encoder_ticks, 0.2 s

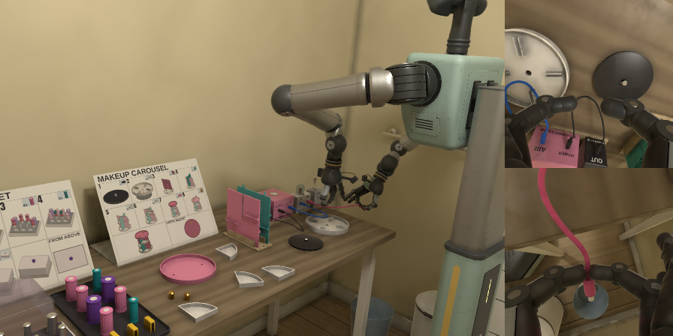R joints 54 55 -101 89 -25 3 121, 476 -224 810, 17 49 -85, 98 -12 13, 1, tips 0 -12 129, 23 78 145, 0 7 130, -23 85 142. L joints 77 31 -108 116 -72 -22 103, 384 124 922, 3 1 -100, -33 94 0, 22, tips 0 21 129, 23 -103 129, 0 -19 130, -23 -102 129. Torso joints 885. Base. Camera -628 1398 1492, 72 -64 -27, -65 -76 6
2666,2674,900,3063,1758,2082,3419,1,0,-12,129,23,78,145,0,7,130,-23,85,142,2927,2402,814,3369,1224,1794,3220,22,0,21,129,23,-103,129,0,-19,130,-23,-102,129,885,0,0,2048

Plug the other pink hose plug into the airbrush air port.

2787,2642,849,3132,1606,1973,3382,0,0,-2,123,23,77,145,0,-9,120,-23,79,145,2927,2403,814,3370,1225,1793,3220,23,0,22,130,23,-103,129,0,-19,130,-23,-102,129,885,0,0,2048
